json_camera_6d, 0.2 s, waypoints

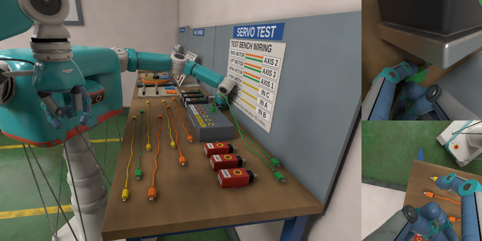R -220 10 408, 0 92 39, 38 -36 85, 0, tips 0 26 78, 32 0 123, 0 32 123, 15 0 92. L 225 -91 1269, -6 42 91, -77 -59 23, 0, tips 0 -26 79, 17 0 126, 0 -20 127, 15 0 93. Base. Camera 1256, 0 -92 -39
{"right": {"position": [-0.220, 0.010, 0.408], "rotation": [-0.925, -0.150, 0.348, 0.379, -0.361, 0.852], "gripper": 0.000, "thumb": [0.000, 0.026, 0.078], "index": [0.032, 0.000, 0.123], "middle": [0.000, 0.032, 0.123], "ring": [0.015, 0.000, 0.092]}, "left": {"position": [0.225, -0.091, 1.269], "rotation": [-0.630, 0.689, -0.359, -0.775, -0.590, 0.227], "gripper": 0.000, "thumb": [0.000, -0.026, 0.079], "index": [0.017, 0.000, 0.126], "middle": [0.000, -0.020, 0.127], "ring": [0.015, 0.000, 0.093]}, "base": [0.000, 0.000, 0.000]}

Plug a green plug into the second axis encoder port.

{"right": {"position": [-0.220, 0.010, 0.408], "rotation": [-0.925, -0.149, 0.349, 0.379, -0.361, 0.852], "gripper": 0.000, "thumb": [0.000, 0.023, 0.084], "index": [0.032, 0.000, 0.123], "middle": [0.000, 0.032, 0.123], "ring": [0.018, 0.000, 0.084]}, "left": {"position": [0.225, -0.091, 1.269], "rotation": [-0.630, 0.689, -0.359, -0.775, -0.591, 0.227], "gripper": 0.000, "thumb": [0.000, -0.023, 0.085], "index": [0.003, 0.000, 0.120], "middle": [0.000, -0.006, 0.122], "ring": [0.018, 0.000, 0.084]}, "base": [0.000, 0.000, 0.000]}
